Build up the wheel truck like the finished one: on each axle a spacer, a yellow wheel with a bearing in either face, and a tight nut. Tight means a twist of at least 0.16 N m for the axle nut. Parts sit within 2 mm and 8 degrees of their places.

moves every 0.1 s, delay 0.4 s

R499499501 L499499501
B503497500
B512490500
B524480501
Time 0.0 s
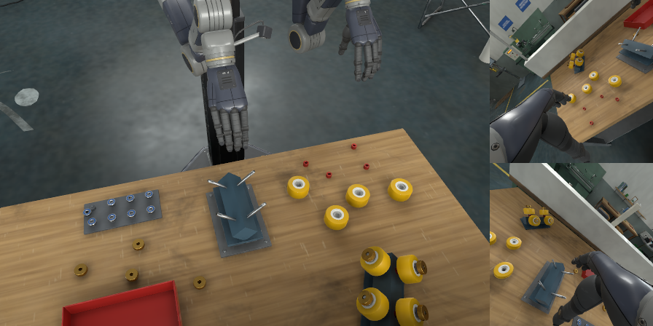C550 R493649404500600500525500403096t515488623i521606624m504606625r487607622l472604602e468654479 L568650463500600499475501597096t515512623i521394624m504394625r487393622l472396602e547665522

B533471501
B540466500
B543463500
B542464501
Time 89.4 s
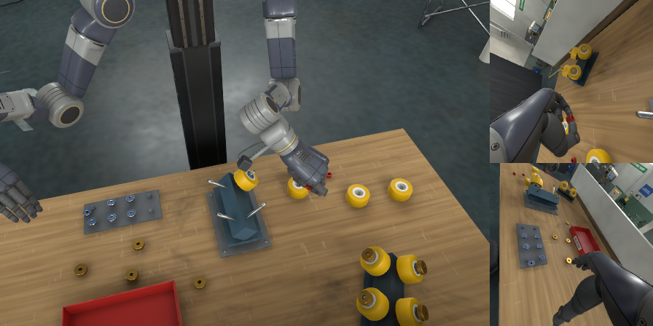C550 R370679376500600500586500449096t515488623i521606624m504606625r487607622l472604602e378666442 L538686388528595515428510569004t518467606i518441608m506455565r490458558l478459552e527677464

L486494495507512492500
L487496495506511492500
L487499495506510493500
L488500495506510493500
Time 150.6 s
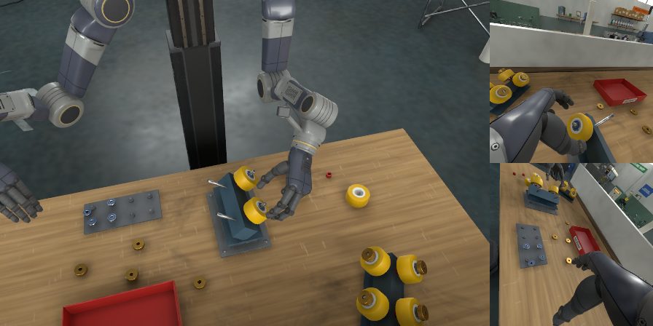C550 R370679376500600500586500449096t515488623i521606624m504606625r487607622l472604602e378666442 L513680377435573480474503596066t515493625i524412625m506411625r490460565l479461559e522682477

L473489477501508486500t500493500i500504500m500503500l500500499
L471494477501508486500t500500499i500502500m500503500l500500501
L471500478500508485500t500492499i500504500m500504500r500500499l500500499
L470505478500508485500t500501500i500502500r500500501l500500501
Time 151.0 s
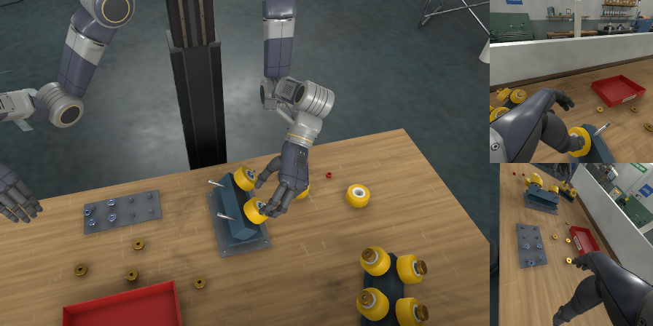C550 R370679376500600500586500449096t515488623i521606624m504606625r487607622l472604602e378666442 L507673371445583486483506598060t515490625i524415625m506414625r490460565l479461559e522678467

L470509478500508486500t500494500i500504500m500503500r500500499l500500499
L471515478500507486500t501487498i500507499m500507499r500500497l500499498
L471522478500507486500t500497500i500502500m500502500r499500500l501500500
L472528479500507487500t500492499i500505500m500506499r500500499l501500499
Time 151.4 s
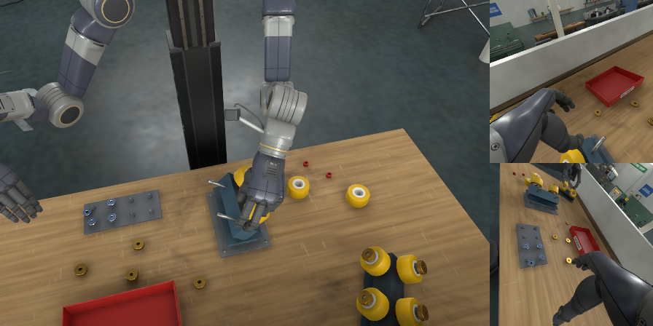C550 R370679376500600500586500449096t515488623i521606624m504606625r487607622l472604602e378666442 L494671360466594494499506600050t515484624i524419625m506419625r490460565l479461559e519669450

L474533481500506489500t499507501i500499501m500500501r500500502l500500501
L479537485500505492500l500500501
L486538490500503494500i500498500m500498501
L492535495499501497500r500500501
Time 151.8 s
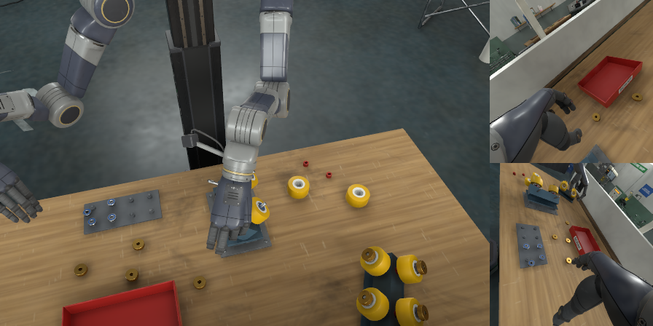C550 R370679376500600500586500449096t515488623i521606624m504606625r487607622l472604602e378666442 L481679349487599498512503599038t515477623i524424625m506423625r490460564l479461558e514662442

L497531498
L499527500
L499521501
L500515502
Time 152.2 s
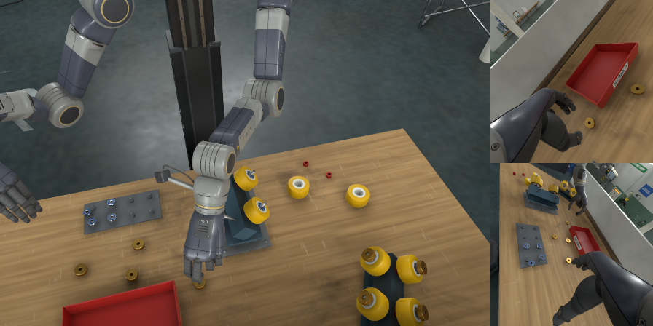C550 R370679376500600500586500449096t515488623i521606624m504606625r487607622l472604602e378666442 L474694343499600500518500598043t515482624i524424626m506424625r490460566l479461559e510658439

L500510501
L500507500
L501506501
L501506501
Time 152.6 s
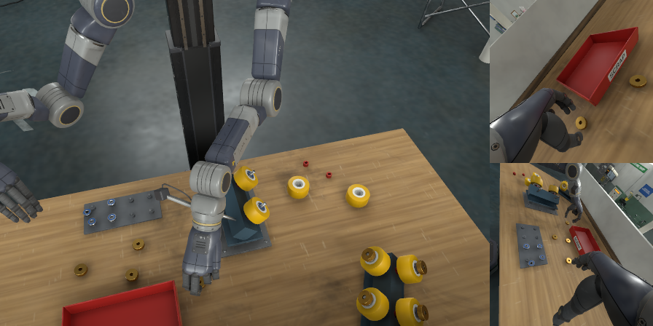C550 R370679376500600500586500449096t515488623i521606624m504606625r487607622l472604602e378666442 L472707342500600499518501598044t515483624i524423625m506423625r490460566l479461560e509659440

L501507501
L500504501
hold
hold
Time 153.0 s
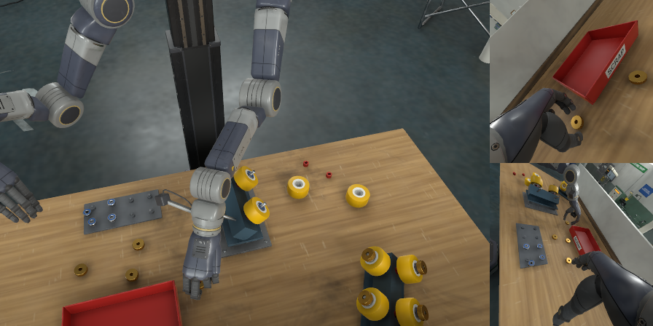C550 R370679376500600500586500449096t515488623i521606624m504606625r487607622l472604602e378666442 L472710342500600499518501598044t515483624i524423625m506423625r490460566l479461560e509659440

hold
hold
hold
hold
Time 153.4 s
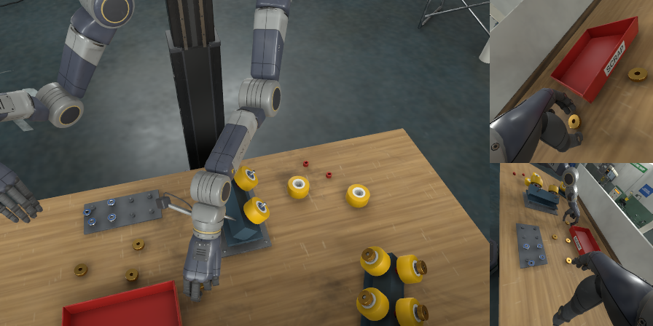C550 R370679376500600500586500449096t515488623i521606624m504606625r487607622l472604602e378666442 L472712342499600499518501598044t515483624i524423625m506423625r490460566l479461560e509658440

hold
hold
hold
hold
L501499502
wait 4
L501500501t501499500m500501500
Lt501494500i500503500m500503500r500500499l500500499
L500500501t500499500i500501500m500501500r499500500l501500500
L500500502t500495499i500503499m500503499r500500499l500500499
Lt500501500i500501500m500501500r500500501l500500501
hold
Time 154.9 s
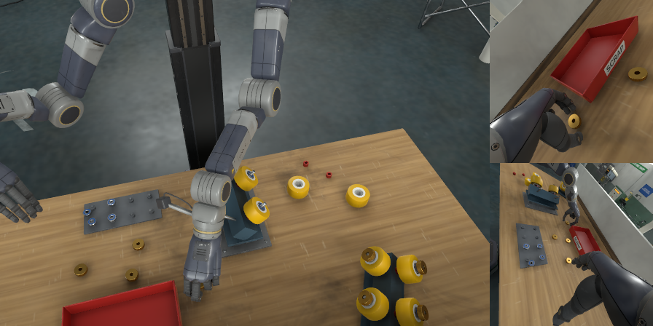C550 R370679376500600500586500449096t515488623i521606624m504606625r487607622l472604602e378666442 L472712342499600499518501598044t515482624i524423625m506424625r490460566l479461560e509659440

L501499501
Lt500496500i500504500m500505500
Lt500496500i500505500
Lt500496500m500505500
Lt500497500i500505500m500505500
Lt500497500i500505500m500505500
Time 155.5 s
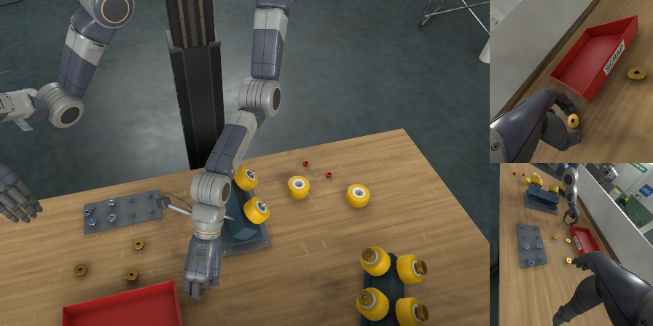C550 R370679376500600500586500449096t515488623i521606624m504606625r487607622l472604602e378666442 L472713342499600499518501598039t515480624i524426625m506426625r490460566l479461560e509659440

Lt500497500i500505500m500505500
Lt500499500i500505500m500501500
Lt500501500i500505500
Lt500499500i500501500m500502499
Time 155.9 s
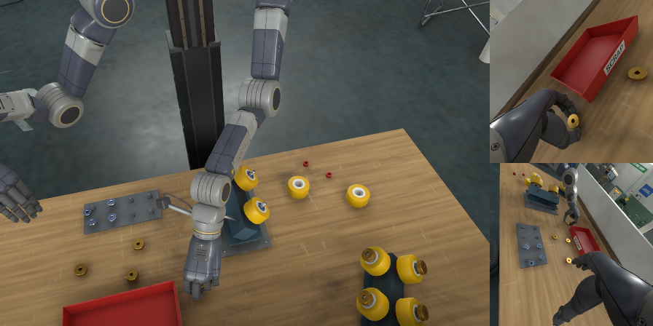C550 R370679376500600500586500449096t515488623i521606624m504606625r487607622l472604602e378666442 L472713342499600499518501598029t515476624i524431625m506432625r490460566l479461560e509659440

Lt500490498i499502499m500506498r500500498l500500499
Lt501483496i499505498m500508497r500500497l501500497
Lt501486497i499504498m500506498
Lt501486496i499506498m500507497r500500497l501499497
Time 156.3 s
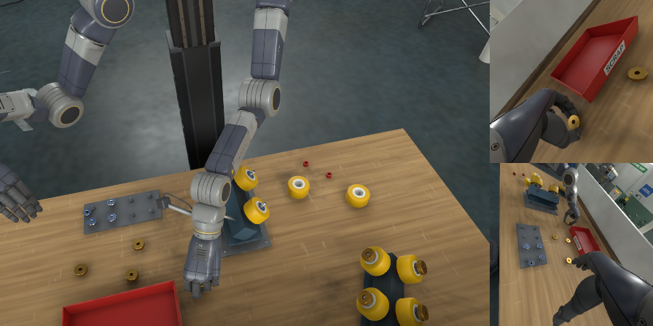C550 R370679376500600500586500449096t515488623i521606624m504606625r487607622l472604602e378666442 L472713342499600499518501598025t515476624i524437626m506435626r490460566l479461560e509659440

Lr500500497l501500497
Lt501486496m500508497
Lt500493499i500503500m500504499r500500499l500500499
Lt500500501i501500500m499500500r500500502l500500501
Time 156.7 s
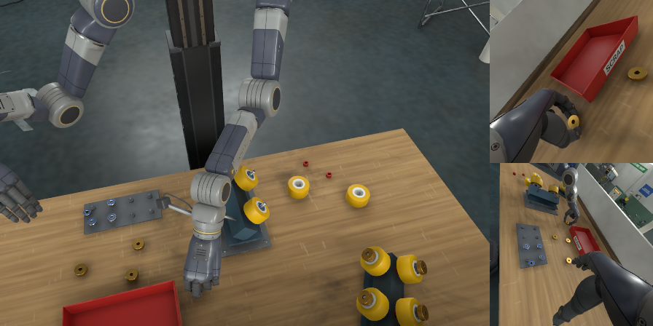C550 R370679376500600500586500449096t515488623i521606624m504606625r487607622l472604602e378666442 L472713342499600499518501598022t515473624i523437625m506436625r490460564l479461557e509659440

Lt500502500i500498500m500498500r500500502
Lt500502500i500497500m500497500l500500502
Lt500503500i499496500m500496500l500500501
hold
